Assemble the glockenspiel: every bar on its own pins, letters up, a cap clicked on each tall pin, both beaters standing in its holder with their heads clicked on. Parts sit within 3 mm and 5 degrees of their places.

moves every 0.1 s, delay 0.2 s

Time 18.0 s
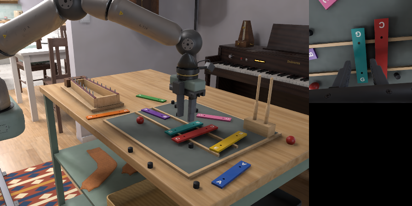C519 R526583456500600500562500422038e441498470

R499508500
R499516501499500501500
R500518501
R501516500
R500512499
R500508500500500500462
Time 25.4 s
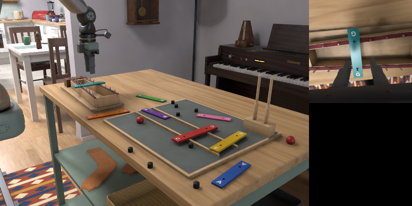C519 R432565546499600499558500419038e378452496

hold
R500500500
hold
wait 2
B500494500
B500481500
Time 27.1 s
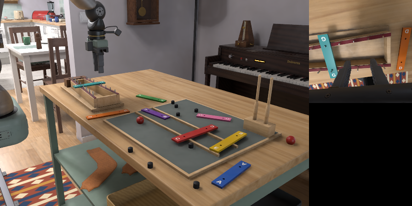C519 R446563529499600499553500415038e388452483

B500499438
B500500433
B500500429
B500500425
B500500423
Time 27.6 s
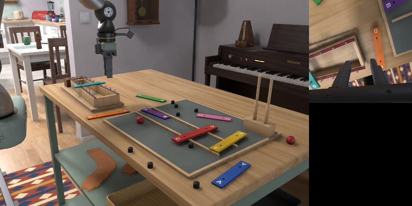C519 R459563506499600499531500405038e393452475

B500500422
B500500423
B500500426
B500500430
B500500436
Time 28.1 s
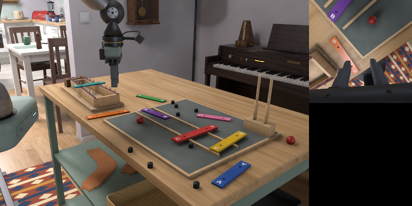C519 R469563474499600500502500400038e396452463

B500500442
B500500449
B500500458
B500500467
B500500476
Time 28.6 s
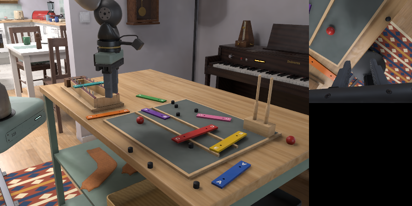C519 R469563448499600500479500402038e396452455

B500500486
hold
hold
R511504493500497499500 B500500500
R523508484500494498500
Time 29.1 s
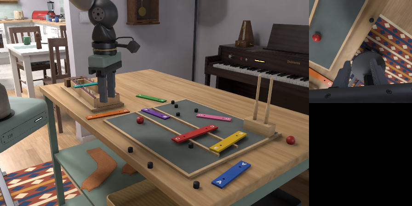C519 R468563441499600500473500404038e396452453

R536512474499490497500
R546513469499485495500
R552515467499481493500
R554515467499478492500
R552516468500477492500
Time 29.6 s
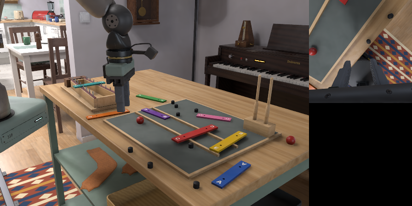C519 R486569429505600500492500400038e413460446

R550518468501476491500
R549516468502475491500
R548512469503475492500
R548512470503476492500
R548513471504478492500
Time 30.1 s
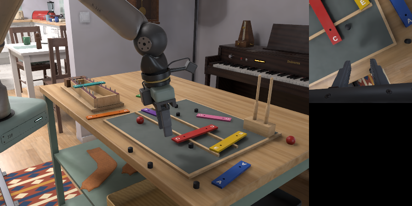C519 R515577412518598507537500407038e429478427

R545513473504481494500
R542513474503484495500
R536512478502489496500
R528511483502493497500
R517507490501496498500
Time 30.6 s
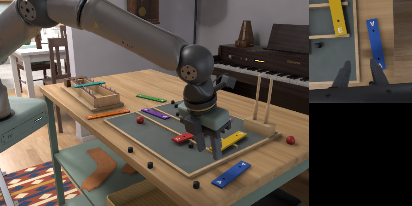C519 R539585397523595521568500427038e444510413

R507503496
hold
hold
R502507503
R504513506499499499500
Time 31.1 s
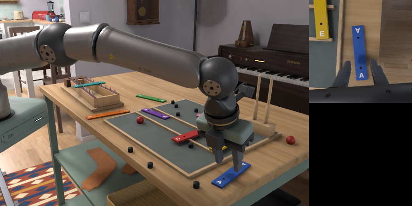C519 R545587393523594524572500430038e448521413

R505517506
R504516504
R503513502
R502507501500500500462
R501503501
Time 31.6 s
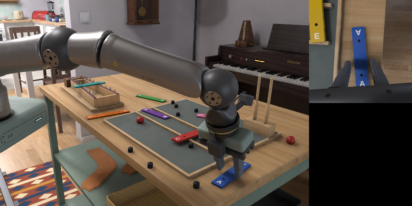C519 R547594396524594523573499431038e450525414

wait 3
R500501500
hold
hold
R500494500
R499485501
R494474507500501500500
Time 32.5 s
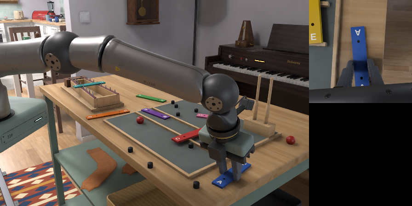C519 R548595396524594523572499431027e450525414

R486469516
R477473527
R470481535500501500500
R465486543
R461489548500501501500
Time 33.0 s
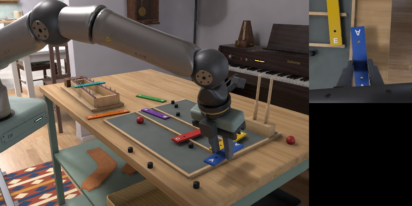C519 R540582405525594523572498430027e440498416

R460493550501501501500
R461496550501501501500
R462497549500502501500
R463497549
R463497549501501501500
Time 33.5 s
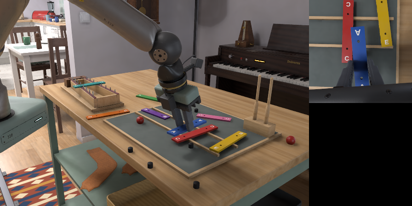C519 R518578431525594522569498428027e425474427

R462496548501502501500
R463496550500502500500
R464498551500502500500
R463499551500502501500
R461499552
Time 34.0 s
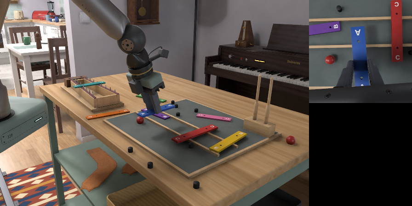C519 R497576459526594521567498425027e413461441

R461498552500502500500
R462498551501502500500
R463498550501502500500
R464498548
R464498549500502501500
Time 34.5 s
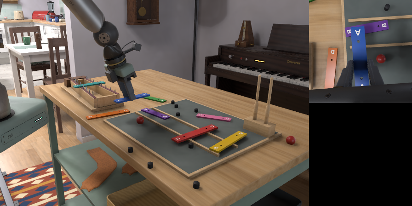C519 R476575487527594520564499423027e400454456

R463498550
R462497550500501500500
R461496548500502500500
R462496549
R462497550500502500500
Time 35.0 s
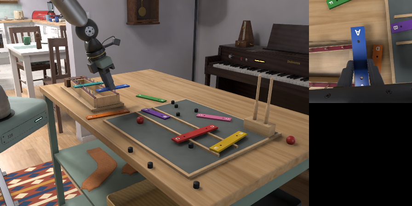C519 R454574515527594519561498421027e388451468

R462498550501502500500
R462500548
R462500547501501501500
R461499547500502501500
R469502538500501500500
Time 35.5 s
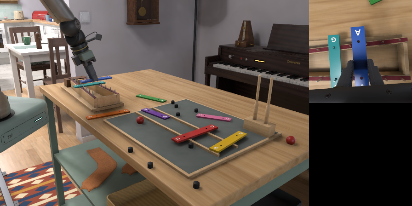C519 R433573542528594519559499419027e383452479

R480508526
R491507514
R497503505
hold
hold
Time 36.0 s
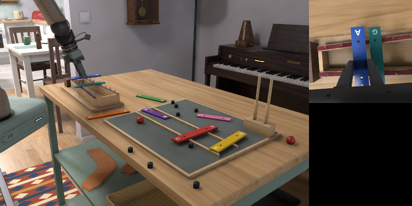C519 R421575557528594518558499418027e382454487

R508490499499494501500
R517482498498486503500
R527488498496479505500
R535499498494474505500
R538506497493470505500
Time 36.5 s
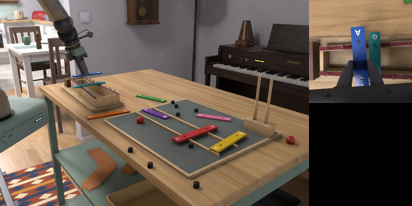C519 R426570556522595520569499428027e388454483

R537509495492467505500
R538513495491465504500
R540515494491465502500
R544517493491466501500
R548519493491467499500
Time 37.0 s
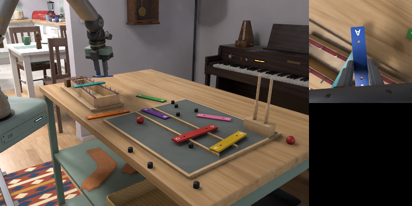C519 R447575554503599512598499481027e412464484

R542521494493475499500
R528520496496486499500
R515514498498494499500
R506506500
hold
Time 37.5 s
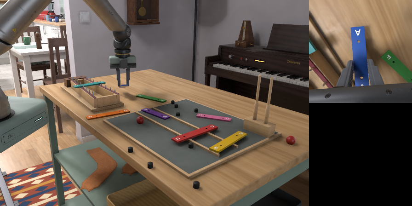C519 R467586552500600500597500526027e428477488

hold
hold
R499501500
R499503500
R500505500
R501505500
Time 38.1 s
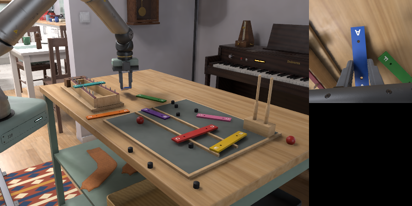C519 R468587552501600500597499526027e428477488

R501505500
R499505500
R499504500
hold
hold
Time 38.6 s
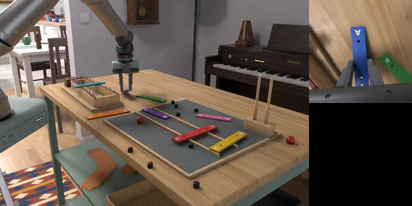C519 R468589552501600500597499526027e429478489

R500500500500500500500
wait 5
R500500500499500500517
hold
hold
hold
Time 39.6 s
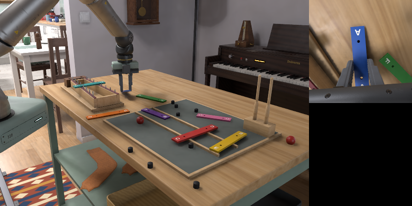C519 R468589552500600499597500526044e429478489

R500499500
R500492500
R499487500500500500494
R499493504
R499502508
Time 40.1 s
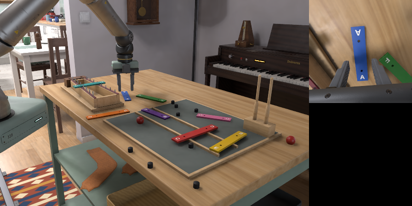C519 R468587552501600499597500526044e428477488

R500504507
R500501502
hold
hold
hold
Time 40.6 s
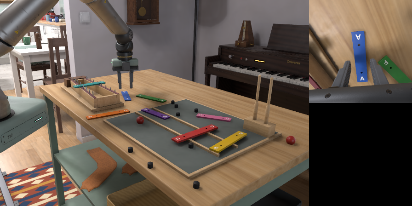C519 R468587554501600499597500526038e429478490

hold
R499508500501499500500
R499516500
R499519500
R499517501
R500513500
R501508501500500500462
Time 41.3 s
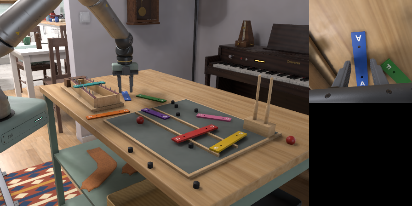C519 R467594554500600500596500527038e431481491

R500503501
hold
hold
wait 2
R499495500
R499486500500502500500
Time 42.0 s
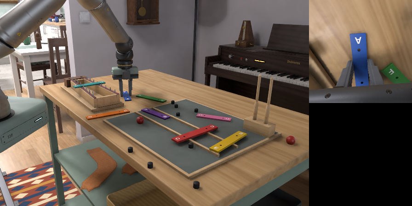C519 R467596554501600500596499527027e431482492

R497473500500509500500
R492463501500517500500
R483460501500525500500
R475463502500532500500
R467473504499534500500
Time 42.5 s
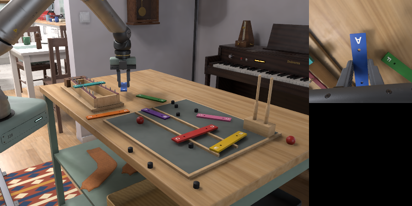C519 R463581554501600500600499502027e423473490

R461484505499534501500
R458493506500534501500
R456496507500534500500
R452499508500532500500
R451501507500529501500
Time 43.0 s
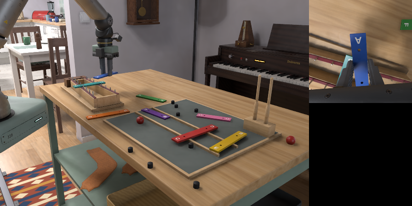C519 R442572557501600499580499440027e406463491

R460506505500520501500
R474510503500509500500
R488507502
R496502501
hold
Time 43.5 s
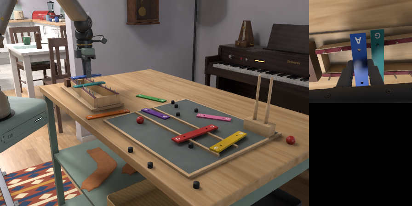C519 R423575559500600499558499418027e397460494

hold
hold
R500502499
R500505498500499500500
R500505498
R500505499
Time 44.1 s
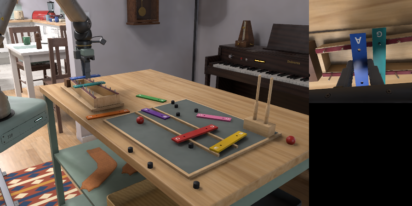C519 R423577559500600499558500419027e397460494

R500505500
R501506500
R500505500
R499505500
R499505500
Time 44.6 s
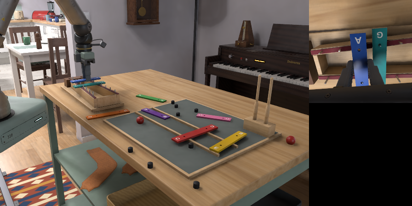C519 R423580559500600499559500419027e398461495

R499505500
R499505500
R499505500500500500500
hold
hold
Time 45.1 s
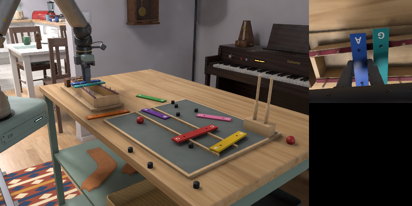C519 R423582559501600500559499419027e399462496

R500500500
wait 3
R500500500500500500514
R499501499500500500503
R499500499
R500493498
R504487499500501500500
R517486497500506500500
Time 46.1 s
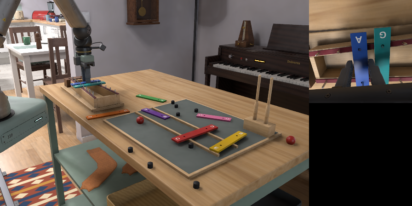C519 R423582558500600500559499419030e398462496

R531490494500512500508
R543497491500519500500
R551504489500524500500
R555508489500528500500
R556509490500530500500
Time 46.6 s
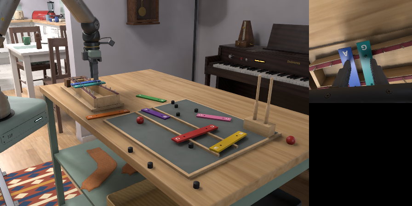C519 R438577555500600500538499408038e404463494

R555510491500531500500
R555512491500531500500
R554511491500530500500
R554510491500528500500
R553510490500525500500
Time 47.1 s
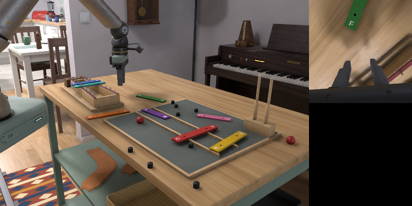C519 R470583550499600499481499402038e418474499

R549510490500520499500
R538507493500514499500
R525504496500508499500
R512502498
R504501499
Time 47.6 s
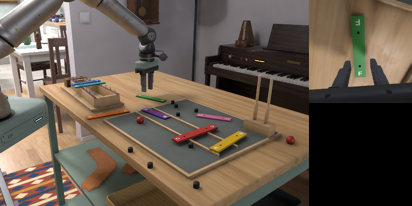C519 R495587546499600499445499417038e429487502

R500500500500500500500
hold
hold
R500500497
R500501495501500499500
R500507496
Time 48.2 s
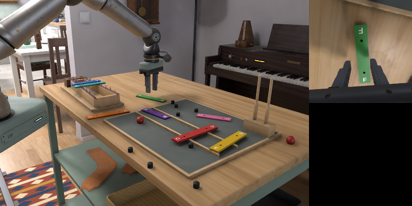C519 R497588545499600499444499417038e430487502

R500513498
R500517499
R500516499
R500513500
R500508500500500500462
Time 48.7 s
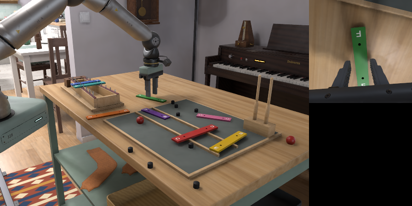C519 R497594544500600500444500417038e431489502

R499503499
R500502500
hold
hold
hold
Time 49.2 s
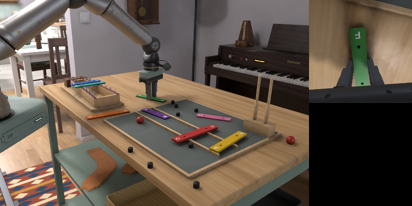C519 R497596544500600500444500417027e432490502

R499495501
R498487501500499500500
R495473501500495500500
R491465500500489500500
R479461499500481500500
R466464498500475501500
